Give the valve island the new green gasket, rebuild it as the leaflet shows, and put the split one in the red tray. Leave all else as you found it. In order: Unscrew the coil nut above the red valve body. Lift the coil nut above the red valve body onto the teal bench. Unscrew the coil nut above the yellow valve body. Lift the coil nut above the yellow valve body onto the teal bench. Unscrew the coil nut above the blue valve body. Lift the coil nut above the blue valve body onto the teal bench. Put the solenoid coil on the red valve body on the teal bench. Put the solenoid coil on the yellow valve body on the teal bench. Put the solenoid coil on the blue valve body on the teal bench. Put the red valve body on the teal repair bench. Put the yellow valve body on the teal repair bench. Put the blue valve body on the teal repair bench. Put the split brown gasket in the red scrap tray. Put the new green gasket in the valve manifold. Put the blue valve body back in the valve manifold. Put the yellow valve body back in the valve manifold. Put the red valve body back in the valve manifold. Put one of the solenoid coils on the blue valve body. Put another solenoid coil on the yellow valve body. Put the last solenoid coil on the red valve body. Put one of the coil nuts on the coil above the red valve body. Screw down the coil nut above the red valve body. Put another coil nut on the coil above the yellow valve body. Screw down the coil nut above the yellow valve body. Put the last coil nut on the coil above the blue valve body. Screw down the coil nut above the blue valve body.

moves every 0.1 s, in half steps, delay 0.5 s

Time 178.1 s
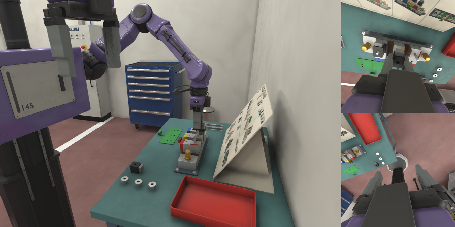C520 R464515345501600501452501412094e384473322 L525585443501600499469499405029e472483485

L406520475
L406520475e477478485
L405520477
L404520478
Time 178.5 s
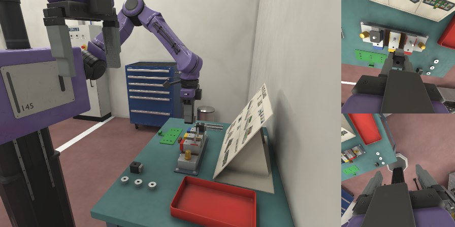C520 R464514345501600501452501412094e384473322 L512579440501600500468500405029e464474487

L404520478
L404524478
L405530477
L415544480
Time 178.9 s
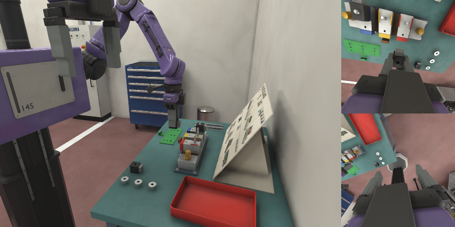C520 R464515345501600501452501412094e384473322 L499582436501600500468500405029e460471484

L426558484
L445572488e519516417
L464578491
L482574495
